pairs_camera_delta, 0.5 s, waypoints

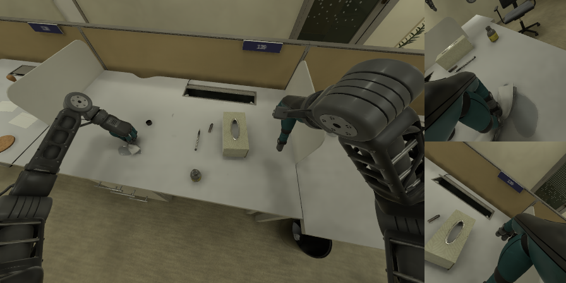R 186 -36 397, 0 52 85, 18 -84 52, 96, tips 15 -12 123, 21 106 124, 4 106 125, -13 107 122. L -378 0 651, 0 52 85, -98 -15 9, 0, tips 15 -38 125, 21 -51 126, 3 -49 125, -12 -47 122. Base. Head 10 58. Camera 1320, 0 -52 -85

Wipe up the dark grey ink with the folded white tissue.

R: position x=+0 y=+0 z=+0 | L: position x=-8 y=+1 z=+0 thumb thumb_x=+2 thumb_y=-15 thumb_z=-5 index index_x=-1 index_y=+10 index_z=-4 middle middle_x=+1 middle_y=+4 middle_z=-2 ring ring_x=+0 ring_y=+0 ring_z=+0 | base forward=+0 left=+0 turn_left=+0.0
